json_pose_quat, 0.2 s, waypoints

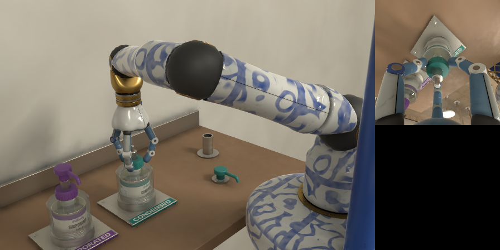R 504 196 129, -1 1 -100, -98 -18 0, 50, tips 0 -32 147, 28 16 147, -29 17 147. Base. Camera -289 762 615, 67 -64 -38, -70 -72 -3
{"arm": {"position": [0.504, 0.196, 0.129], "rotation": [0.002, -0.769, 0.640, 0.005], "gripper": 0.050, "thumb": [0.000, -0.032, 0.147], "index": [0.028, 0.016, 0.147], "middle": [-0.029, 0.017, 0.147]}, "base": [0.000, 0.000, 0.000]}

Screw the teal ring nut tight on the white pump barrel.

{"arm": {"rotation": [0.001, -0.793, 0.610, 0.005], "gripper": 0.043, "thumb": [0.000, -0.030, 0.146], "index": [0.024, 0.014, 0.147], "middle": [-0.025, 0.014, 0.147]}, "base": [0.000, 0.000, 0.001]}
